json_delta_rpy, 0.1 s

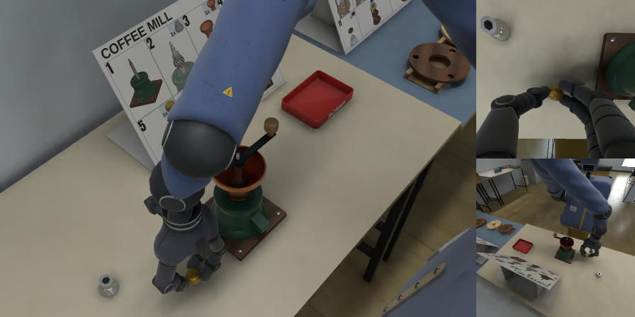R 459 190 48, 0 0 -100, 0 -100 0, 14, tips 0 -21 176, 15 14 177, -15 17 178. Camera 103 434 873, 45 -45 -77, -71 -70 0

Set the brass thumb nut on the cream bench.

{"arm": {"position": {"x": 0.1, "y": 0.4, "z": -4.2}, "grip": 0.00}}
